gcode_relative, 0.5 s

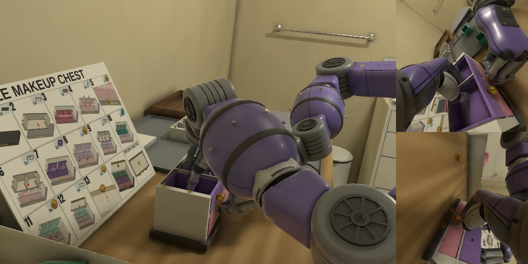R 530 44 50, 81 7 -58, -8 100 0, 2, tips 20 36 124, 16 60 125, 7 45 63, -10 43 56. L 600 40 86, 27 -1 -96, -4 100 -2, 30, tips 15 -25 125, 21 -70 125, 4 -69 125, -13 -70 122. Base. Camera 419 728 426, 24 -92 -32, -95 -28 9

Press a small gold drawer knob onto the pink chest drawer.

T1 G91 G1 X0.0 Y0.0 Z0.0 A0.0 B0.0 C0.0 S18.4
T1 M100 (thumb) -3.8 -17.3 0.8
T1 M100 (index) -1.8 15.2 0.6
T1 M100 (middle) 0.0 -1.1 2.8
T1 M100 (ring) 0.0 -1.0 5.1
T2 G91 G1 X0.0 Y0.0 Z0.0 A0.0 B0.0 C0.0 S29.9
T2 M100 (thumb) -0.1 0.2 -1.0
T2 M100 (index) -0.5 1.1 -0.7
